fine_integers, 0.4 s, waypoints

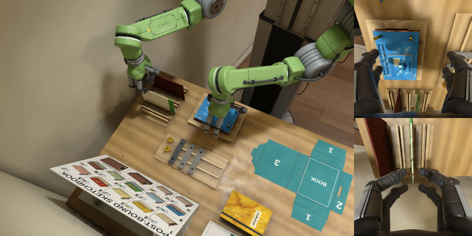R 473 -294 152, 0 0 -100, 98 21 0, 20, tips 19 -18 146, 18 18 147, -18 18 146, -18 -18 147. L 384 3 92, 0 0 -100, 98 21 0, 126, tips 18 71 146, 18 -71 147, -18 -71 147, -18 71 147. Base. Camera 779 252 1014, -28 -36 -89, -66 75 -9
47279,-29409,15173,-19711,-24440,-60,1956,1868,-1775,14623,1842,1781,14664,-1842,1813,14624,-1842,-1798,14686,38404,264,9164,-19683,-24481,89,12557,1830,7075,14641,1842,-7082,14715,-1842,-7060,14674,-1842,7063,14709,0,0,0

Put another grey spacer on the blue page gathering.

47355,-29428,15128,-19711,-24428,-78,1954,1870,-1784,14622,1842,1844,14647,-1842,1829,14622,-1842,-1787,14691,49657,240,8630,-19680,-24476,53,12610,1830,7092,14630,1842,-7117,14696,-1842,-7095,14655,-1842,7091,14685,8,-3,1
